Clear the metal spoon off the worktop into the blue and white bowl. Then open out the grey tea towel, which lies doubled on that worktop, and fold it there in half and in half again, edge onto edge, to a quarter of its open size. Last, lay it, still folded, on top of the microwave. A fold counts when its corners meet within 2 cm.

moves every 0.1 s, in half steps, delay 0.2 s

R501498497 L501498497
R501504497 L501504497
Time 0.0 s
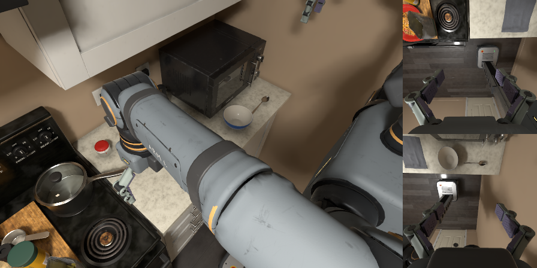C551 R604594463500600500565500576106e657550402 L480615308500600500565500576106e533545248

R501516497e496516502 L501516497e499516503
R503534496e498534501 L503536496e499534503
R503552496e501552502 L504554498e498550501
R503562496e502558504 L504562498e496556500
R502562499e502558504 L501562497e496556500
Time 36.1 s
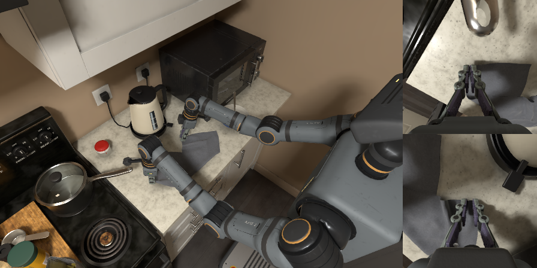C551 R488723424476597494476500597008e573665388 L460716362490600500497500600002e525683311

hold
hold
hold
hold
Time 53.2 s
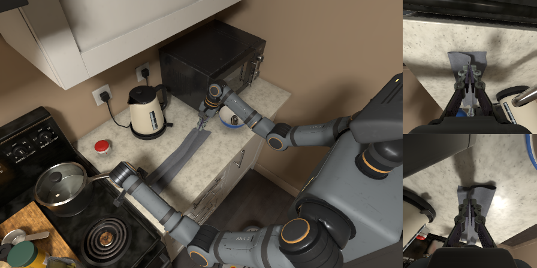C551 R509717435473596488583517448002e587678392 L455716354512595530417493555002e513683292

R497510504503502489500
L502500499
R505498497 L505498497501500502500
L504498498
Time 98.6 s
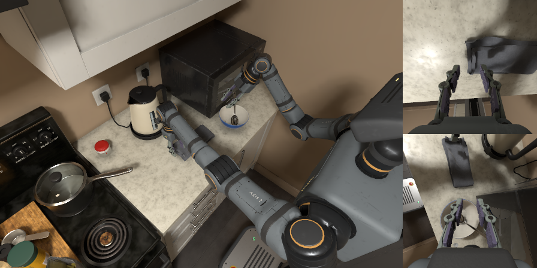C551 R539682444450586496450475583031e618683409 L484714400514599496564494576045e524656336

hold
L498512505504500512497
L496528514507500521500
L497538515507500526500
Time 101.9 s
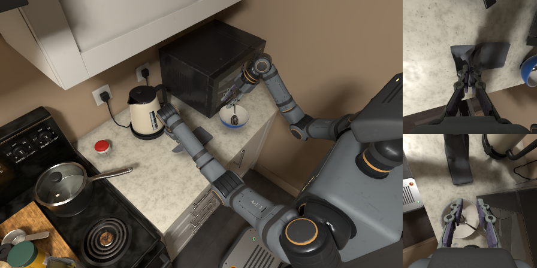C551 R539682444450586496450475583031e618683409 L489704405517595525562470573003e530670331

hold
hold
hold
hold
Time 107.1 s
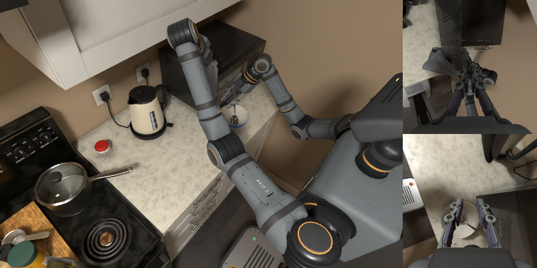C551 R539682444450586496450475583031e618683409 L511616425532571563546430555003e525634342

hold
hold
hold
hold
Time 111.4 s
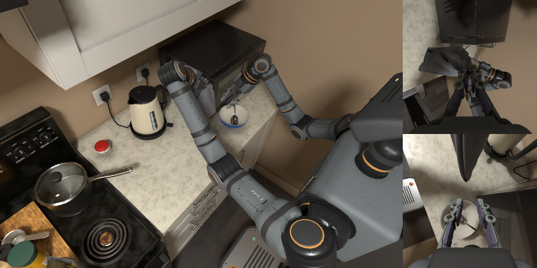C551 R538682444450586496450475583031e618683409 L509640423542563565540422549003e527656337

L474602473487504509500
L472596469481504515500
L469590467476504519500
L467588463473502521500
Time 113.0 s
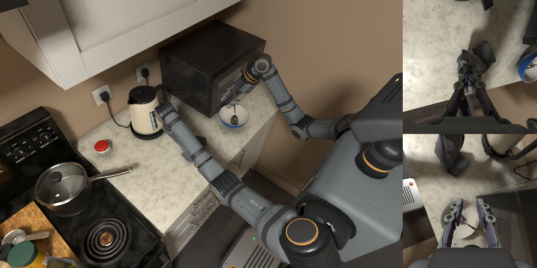C551 R539682444450586496450475583031e618683409 L487700403518596523562471573003e529669331

L469546467486500512500
L471546468488500511500
L470546469488500511500
L470546469488500511500
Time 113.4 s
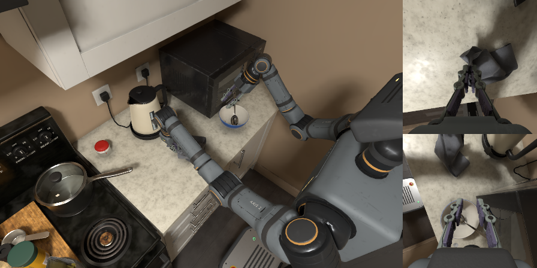C551 R539682444450586496450475583031e618683409 L481710398508599512564485575003e529670330

L470544469490500510500
L473538471491500509500
L484526479495500507500
L493512488496500505500
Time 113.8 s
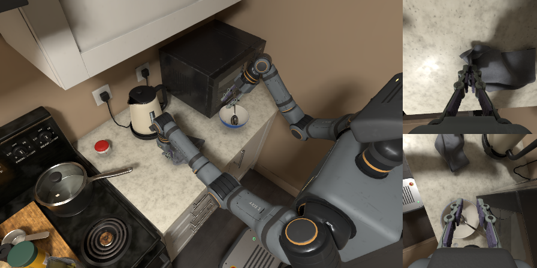C551 R539682444450586496450475583031e618683409 L475719393502600504565496576003e527670329

hold
hold
hold
L501498497500500500511
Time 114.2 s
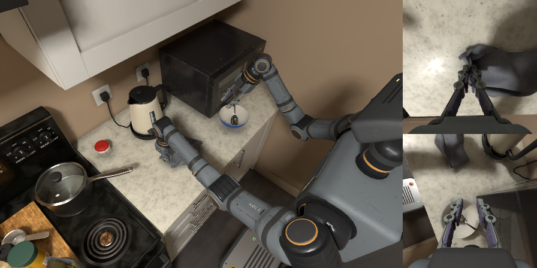C551 R539681444450586496450475583031e618683409 L473722390499600501565500576003e527671328

L501496497
hold
hold
hold
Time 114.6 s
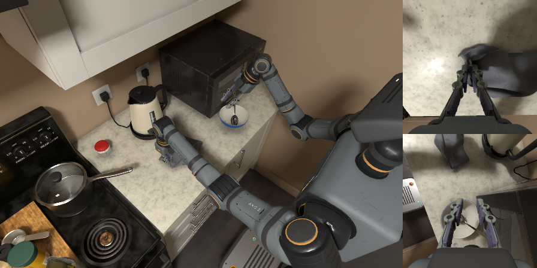C551 R538682444450586496450475583031e618683409 L473722390499600501565500576012e527671328

L503496496
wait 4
L503494496
L503490496500500500493
L501490497500500500493
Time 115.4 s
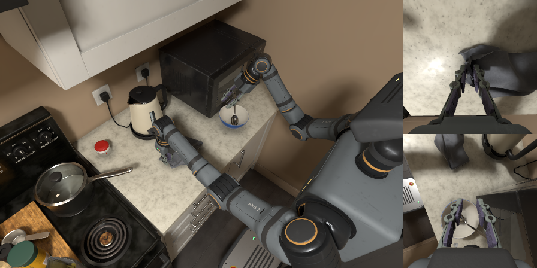C551 R539682444450586496450475583031e618683409 L473722390499600501565500576014e527671328

L501492497500500500493
L501496497502500499494
hold
hold
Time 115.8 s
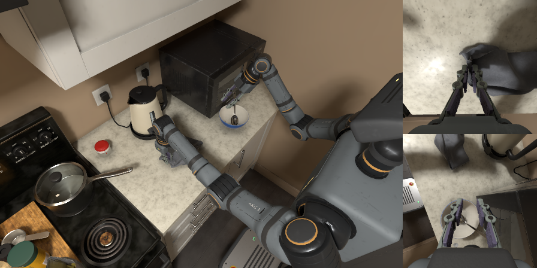C551 R539682444450586496450475583031e618683409 L473721390499600501565500576005e527670328

hold
hold
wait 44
L504480500
L507462501
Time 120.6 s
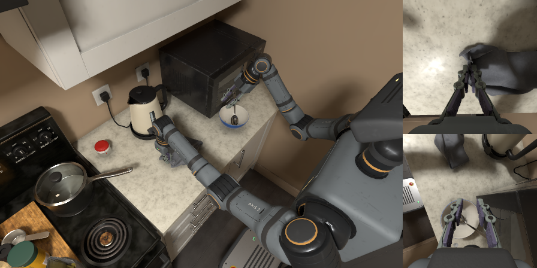C551 R539682444450586496450475583031e618683409 L473721390499600501565499576003e527671328

L510444506
L514438509
L516436512
L518434513
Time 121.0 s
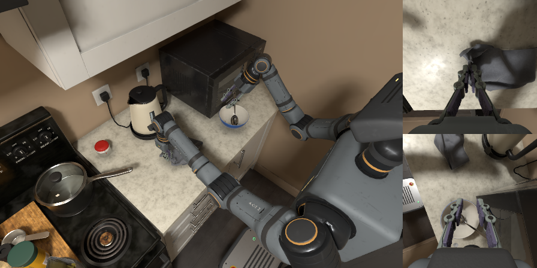C551 R538682444450586496450475583031e618683409 L474716391499600502565499576003e528670329

L516438514
L516446512
L510462506
hold
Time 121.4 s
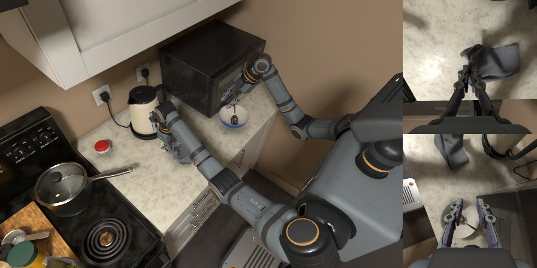C551 R539682444450586496450475583031e618683409 L477705394499600502565499576003e528667332

hold
L501498497
hold
hold
R489506479496494500495
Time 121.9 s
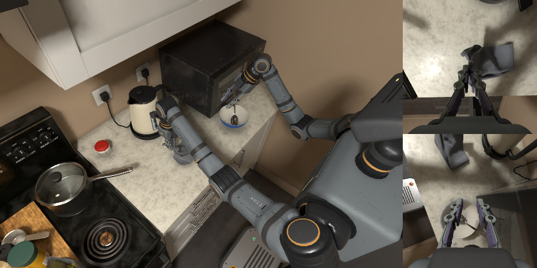C551 R538682444450586496450475583031e618683409 L477701395499600501565499576003e528665333

R475516461489488501488
R455528436480480501500
R443536422476474501483
R434540410472470503500
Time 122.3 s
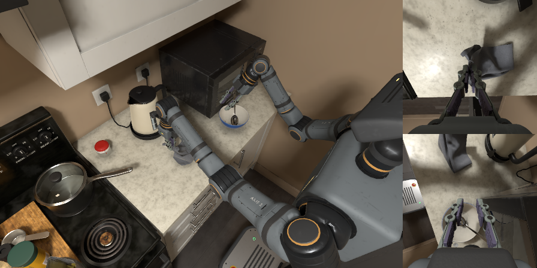C551 R537683442450586493448476582029e616684407 L478701395499600501565499576003e528665333

R431542405471468504495
R432544402470470503500
R432546402471470502493
R435548408476472501500
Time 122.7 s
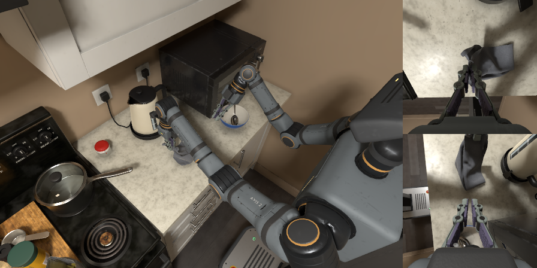C551 R525690426452582469434489574005e607686400 L477701395499600501565499576003e528665333

R437552416481474503500
R442556425486480503500
R446560433492484502500
R449562439496486500500
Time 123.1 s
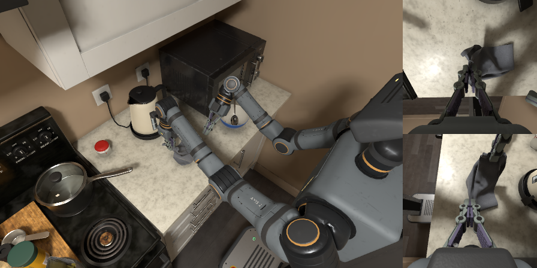C551 R514699412458576450422498563000e597686392 L477701395499600501565499576003e528665333

R454564443498488501500
R458564450500490500500
R464560458501492502500
R474550468
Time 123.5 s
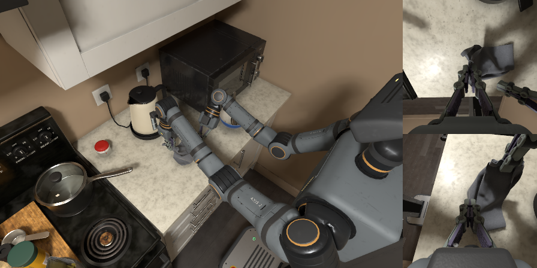C551 R505710401463574444417500556000e590685385 L477701395499600501565499576003e528665333

R485542481
R493538490
R497536495
R501524497
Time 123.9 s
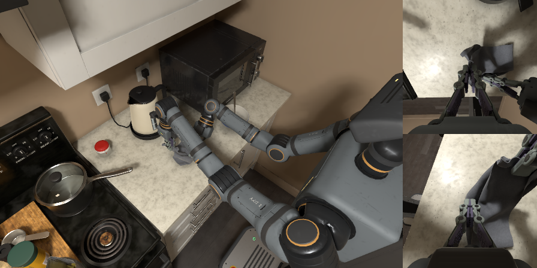C551 R500719396464574443415500553000e587684382 L477701395499600502565499576003e528665333

L504496498
R502502499502500499500 L509484504504500498500
L516472514506500494500
L520460521510500493500
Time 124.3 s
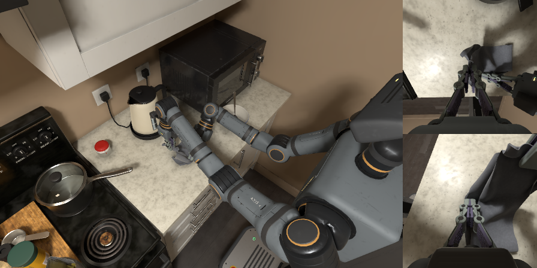C551 R500722396464574443415500553000e588684381 L477701395499600501565499576003e528665333

L522458525509500491500
L522458525507500492500
L524458524502500492500
L525458525497502495500
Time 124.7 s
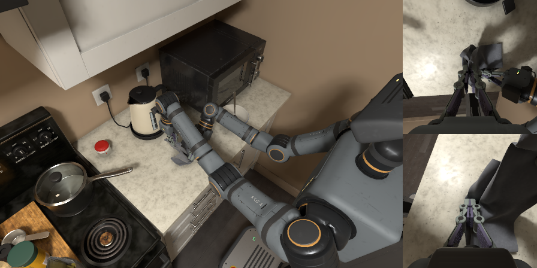C551 R500722396464574443415500553000e587684381 L480695398503600506564493576003e528663334

L525458525493502495500
L523456526491502496500
L523456526491500496500
L523456526489500497500
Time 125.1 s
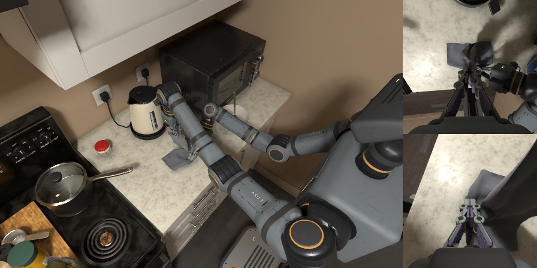C551 R500722396464574443415500553000e587684381 L484690402506600505565492576003e527657337

L522460525489500497500
L516472514
L510484506
hold
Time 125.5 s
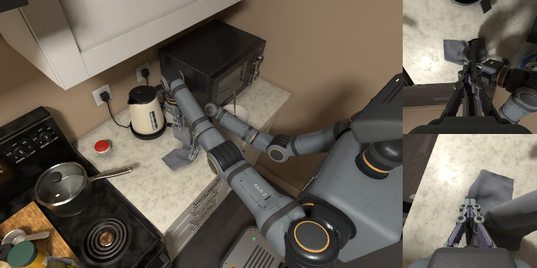C551 R500722396464574443415500553000e587684381 L488682408509600498565496576003e526643341

hold
hold
hold
hold
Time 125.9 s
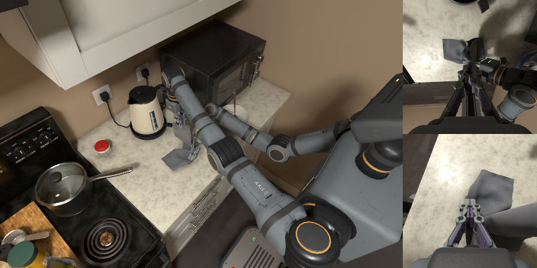C551 R500722396464574443415500553000e587684381 L488681408509600497565496576003e525639342

hold
L503500494
hold
hold
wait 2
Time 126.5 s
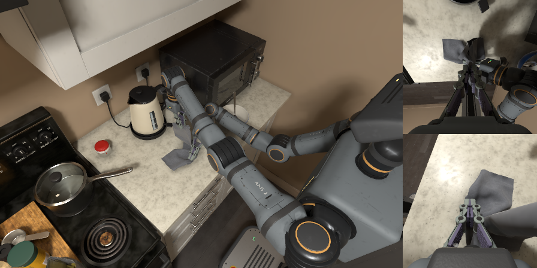C551 R500722396464574443415500553000e587684381 L488681408509600497565496576003e526640342

R504498500 L503498496
R509480504
R517460511
R527440522500504500500
R537432530502506499510 L503496494502500499500
R549428542504512498506 L502492492510500488500
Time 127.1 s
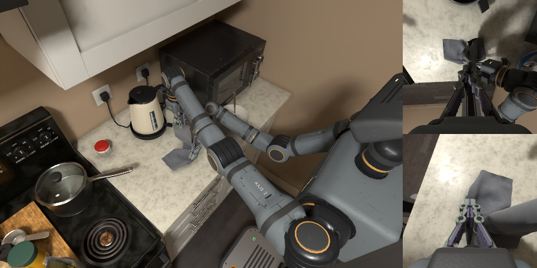C551 R500721396464574443415500553000e588684381 L488681408509600497565496576003e526640342

R559422552505518497507 L499486489519498476500
R567420562505524497500 L494482485528496467500
R570420567506526494500 L493480483530496463500
R571426569505532493500 L493480483534496466500
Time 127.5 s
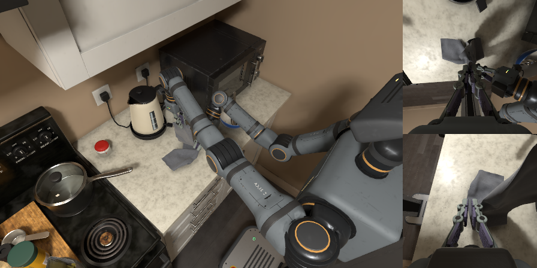C551 R508709403461576447419499558007e592686384 L488680408515599501564490576003e524641341

R569434570505536493504 L494480485536496470500
R562446566504540491500 L496480484540496477500
R556456563503542489500 L498478483542494482500
R548464556505544488500 L499476480544494485500
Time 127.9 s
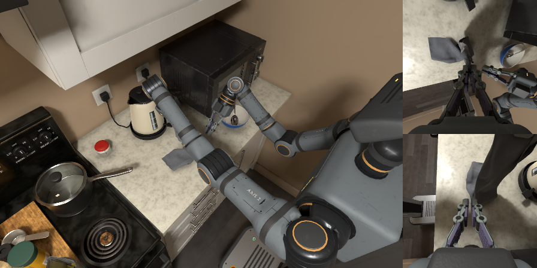C551 R519696415455579458431499572006e600688391 L487677406533592520558464573003e519648335

R544472553505544488503 L496474480544492488500
R540476549505544488500 L495468478538492491500
R537480548505544488500 L495460478531492495500
R534480547503544489500 L496452480524492499500
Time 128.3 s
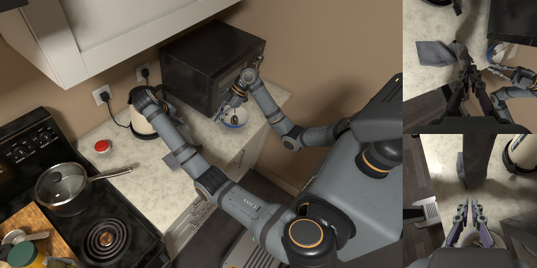C551 R528690425451582472451500587008e608688398 L486674404540581543551442563003e517661327

R534482547503544489500 L496450480518492500500
R533482546504542491500 L495446478515492499500
R531484542504538491505 L493440474515494499500
R521488527503526494500 L489434470516494496500
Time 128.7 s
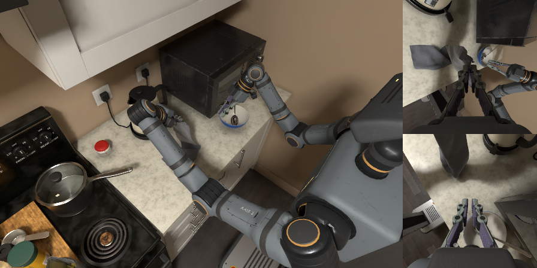C551 R534687433451586486474501597008e613687402 L485667400538573557547432556003e516667322

R511494512 L486428465516496496500
L484422461514496492500
R502498499500500500497 L482416458512496493500
L481414456511496494500
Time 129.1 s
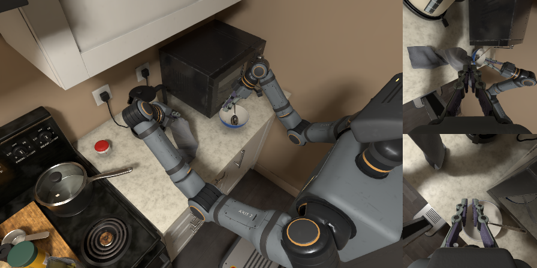C551 R538685439453588496491500600013e615686404 L483656396537567564544426551003e512667317

L481414456509498495500
L482414458509498495500
L481416460508498494500
L483420464508498494500
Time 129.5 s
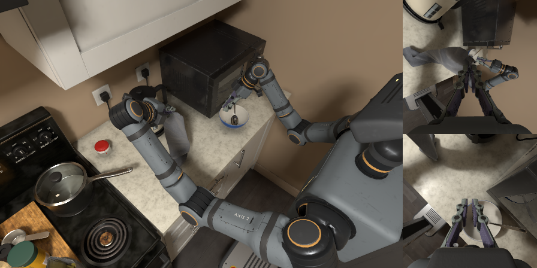C551 R538685439453588496491500600010e615686404 L480643389537562569541422547003e506662313

L484424466508498494500
L488428468509498495500
L489432472509498495500
L490436476509498495500
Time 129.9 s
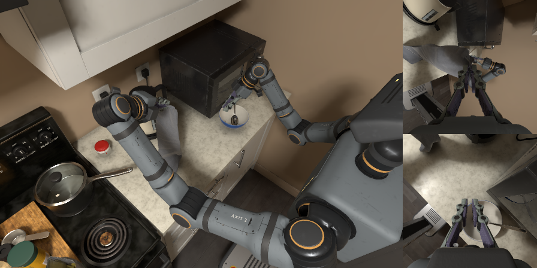C551 R538685439453588496491500600010e615686404 L477631384539558572538419545003e500655309

L491442480507500496500
L494460485
hold
hold
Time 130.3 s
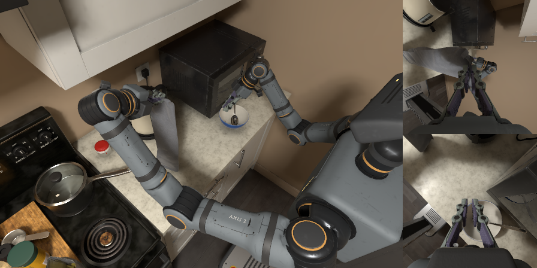C551 R538685439453588496491500600010e615686404 L474620380539553575535416541003e497649307

hold
hold
hold
L502498499
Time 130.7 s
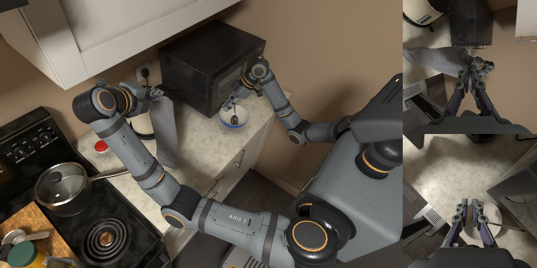C551 R538685439453588496491500600010e615686404 L474616378540552576535415540003e496648306

L503498501
hold
hold
hold
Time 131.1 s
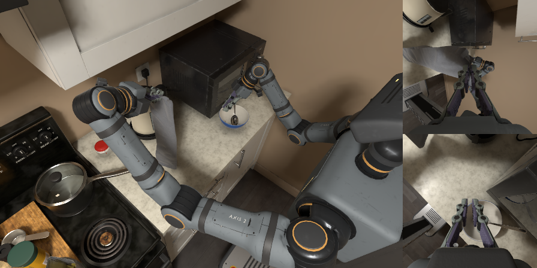C551 R538685439453588496491500600010e615686404 L474616378540552576535415540003e496647307

hold
hold
hold
hold
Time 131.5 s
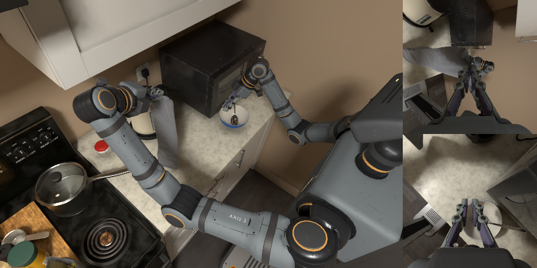C551 R538685439453588496491500600010e615686404 L474616379540552576535415540003e496647307

hold
hold
hold
hold
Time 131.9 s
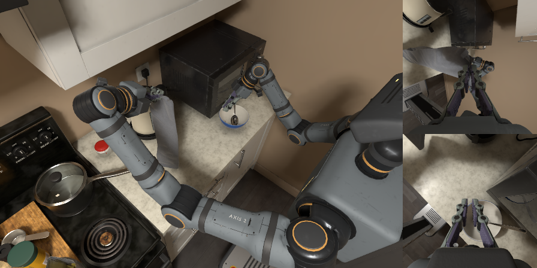C551 R538685439453588496491500600010e615686404 L474616379540552576535415540003e496647307

hold
hold
hold
hold
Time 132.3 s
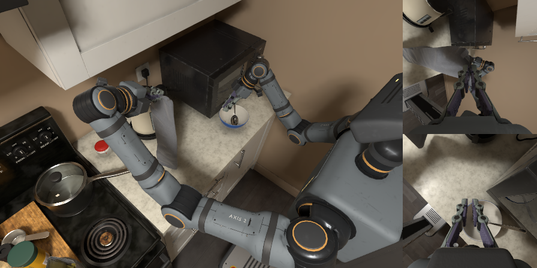C551 R538685439453588496491500600010e615686404 L474616379540552576535415540003e496647307

hold
hold
hold
hold
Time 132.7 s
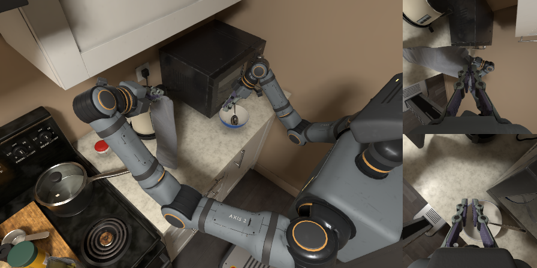C551 R538685439453588496491500600010e615686404 L474616379540552576535415540003e496647307

hold
hold
hold
hold
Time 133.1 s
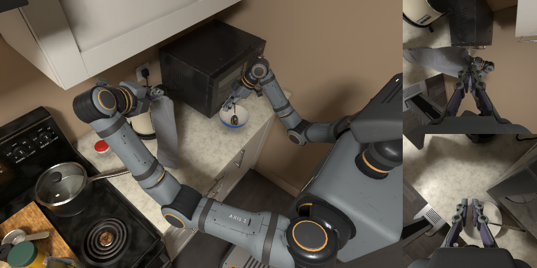C551 R538685439453588496491500600010e615686404 L474616379540552576535415540003e496647307

L516510512
L528522528498500501500
L542536545496500502500
L547540554496500505500
L551544557494500506500
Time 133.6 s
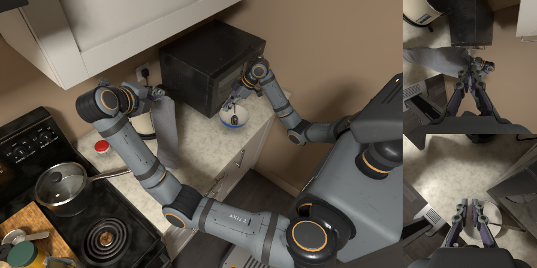C551 R538685439453588496491500600010e615686404 L475618380540552575535415540003e497649308

L550548555494500506500
L548550552494500506500
L545554551494500506500
L545554551492502506500
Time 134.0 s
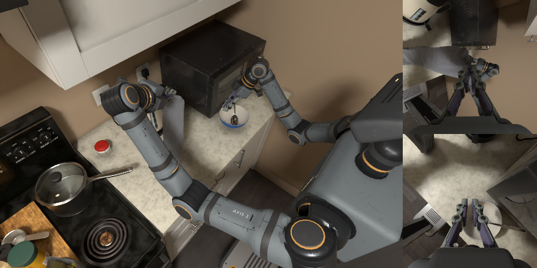C551 R538685439453588496491500600010e615686404 L483625390538556574537418543003e503655315

L545556551491502505500
L547554550491502505500
L544556549491502505500
L543554547495504503500
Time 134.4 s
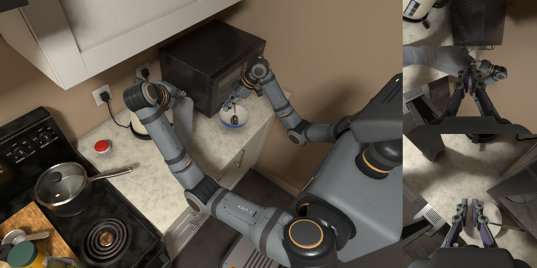C551 R538685439453588496491500600010e615686404 L490635399537560571540421546003e511660322

L542556545496504500500
L542556545498506496500
L540558545499508494500
L540556545500510491500
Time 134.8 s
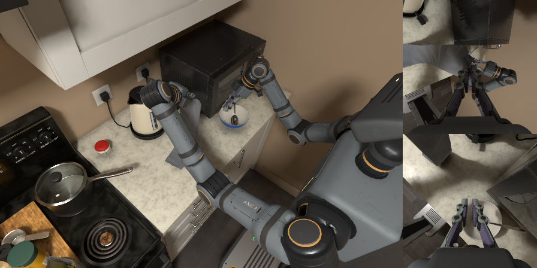C551 R538685439453588496491500600010e615686404 L497644408537563568542423549003e520663328

L537556544501512488500
L537556544501512486500
L536556542503514485500
L536556542505514484500
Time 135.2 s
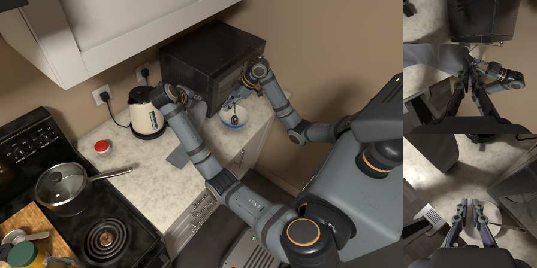C551 R538685439453588496491500600010e615686404 L503653415543562566541422547003e526666331

L538556541503512485500
L534550539503512485500
L529544532502510487500
L519526519
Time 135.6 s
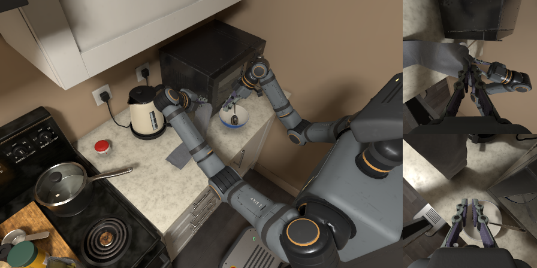C551 R538685439453588496491500600010e615686404 L510664424555557562537418543003e528666333

hold
hold
hold
hold
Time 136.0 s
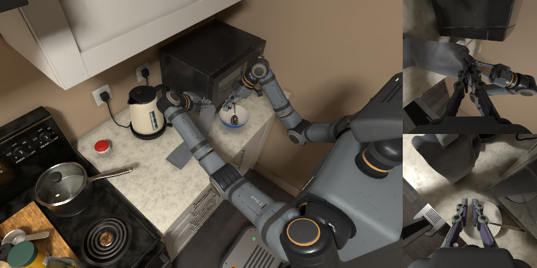C551 R538685439453588496491500600010e615686404 L514670429560553560534415540003e529664334

hold
R501498497
L498496496
hold
hold
